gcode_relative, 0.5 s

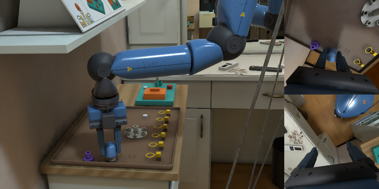R 334 -390 157, 0 0 -100, 0 100 0, 94. L 383 467 42, 0 0 -100, -76 -65 0, 32. Base. Camera -92 1110 481, 47 -81 -34, -87 -48 -5

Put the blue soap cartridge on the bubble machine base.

T2 G91 G1 X-29.3 Y-67.9 Z45.4 A0.6 B0.0 C0.0 S0.0
